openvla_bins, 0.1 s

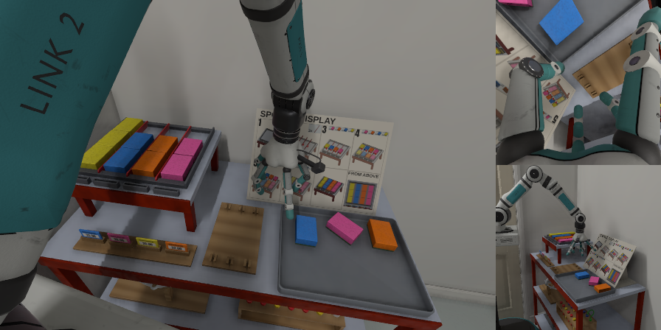R 78 53 646, -5 78 62, -99 -14 9, 80, tips 0 -48 147, 109 -36 133, 28 39 147, -28 39 147, -112 -36 130. Base. Camera 596, 5 -78 -62

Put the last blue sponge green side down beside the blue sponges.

141 138 128 128 128 128 129 128 128 128 128 128 128 128 128 128 128 128 128 128 128 128 128 128 128
